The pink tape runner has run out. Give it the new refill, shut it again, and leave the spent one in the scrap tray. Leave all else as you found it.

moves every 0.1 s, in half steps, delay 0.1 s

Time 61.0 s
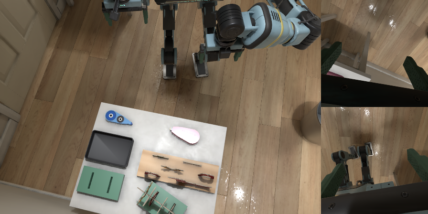C571 R465704397500600499400500496110e404664443 L542724371500600500600500506110e610703385

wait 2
R500502500 L500502500
Re498492500 Le502496502
Re496484501 Le505492503
Re496480501 Le505490505
Re496482499 Le505490505
Re496478499 Le505488505
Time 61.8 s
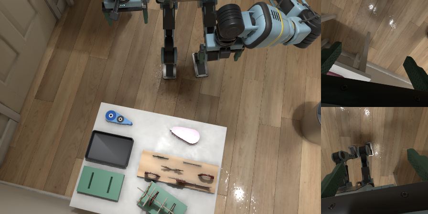C571 R465704398499600499400499496110e403660443 L542724371500600500600500505110e611701386

Re496474501 Le505486505
Re496472499 L500502500e507484507
R500502500e496470499 Le507482507
Re496468499 Le507480507
Re497468496 Le507482507
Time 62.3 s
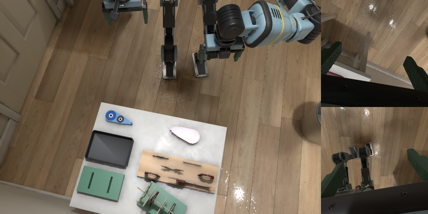C571 R465704397499600500400499496110e402652443 L542724371500600500600500505110e613696388

Re497468496 Le505482507
Re497468496 Le505480507
Re497468496 Le505480507
Re499468494 Le505482507
Re499466494 Le505480507
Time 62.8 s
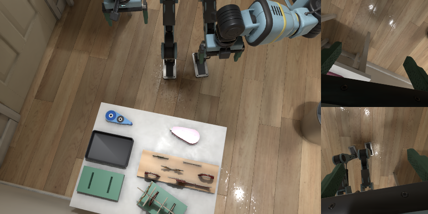C571 R465704397499600500400499496110e402643441 L542724371500600500600500505110e614691390

Re499466494 Le505478507
Re501470494 L500500500e503480506
R500498500e501474494 Le503484506
Re501476496 Le503486506
Re501478496 L500498500e503486504
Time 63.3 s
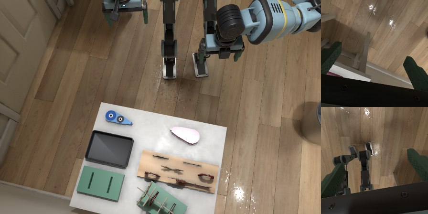C571 R465704397499600500400499496110e402635440 L542724371500600500600500505110e615685391

Re501484496 L500498500e501488504
R500498500 L500498500e498490502
L500498500e500494502
hold
hold
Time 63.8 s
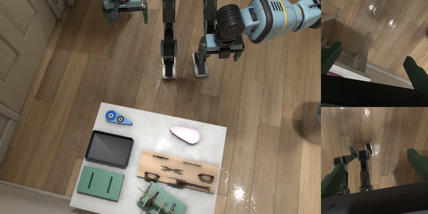C571 R465704397500600500400499496110e402632439 L542724371500600500600500505110e615683392

hold
B503498500
B512494500
B522488500
B532483501
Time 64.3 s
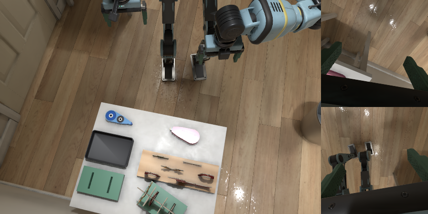C571 R463703393499600499400499496110e400632434 L540723367500600500600500505110e613683387

B541478501
B548474501
B552472501
B556470501
B557469501
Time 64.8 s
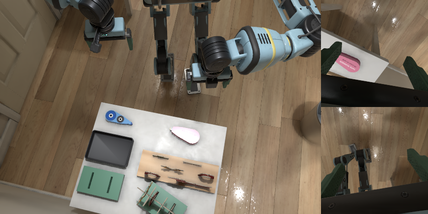C571 R450704365499600499400499495110e387632406 L528724339500600500600500506110e600683360

B555470501
B551472501
B547475501
B541478501
B532483501
